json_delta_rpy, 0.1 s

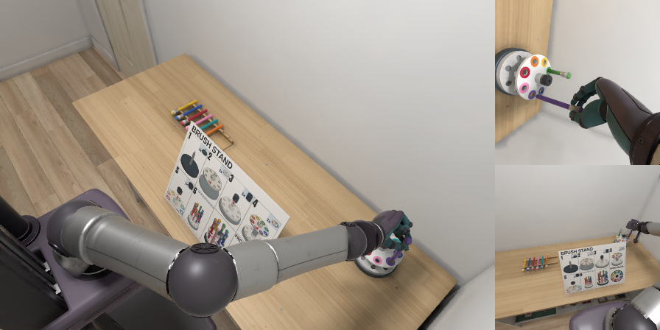R 663 -426 1033, 47 -67 -58, 81 59 -3, 11, tips 15 33 124, 24 58 125, 6 60 125, -10 43 56, -22 42 51. Base. Camera 114 -480 1836, 39 48 -79, 78 -63 0

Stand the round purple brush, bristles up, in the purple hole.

{"arm": {"position": {"x": 0.1, "y": -0.2, "z": -2.4}, "grip": 0.00}}
